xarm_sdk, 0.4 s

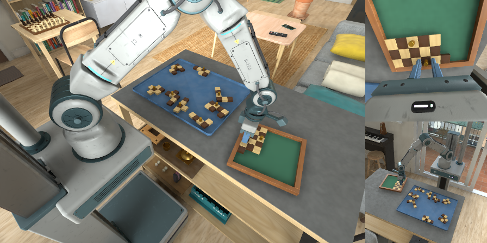R 454 -339 38, 0 0 -100, -98 -18 0, 26. Base. Camera -40 -448 637, 50 44 -74, 64 -77 -3
arm.set_servo_cartesian([454.4, -338.6, 37.6, -179.9, 0.0, -79.7])
arm.set_gripper_position(197)
base.move(0.0, 0.0, 0.0)

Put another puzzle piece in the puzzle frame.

arm.set_servo_cartesian([454.6, -338.8, 52.2, -179.9, 0.0, -79.6])
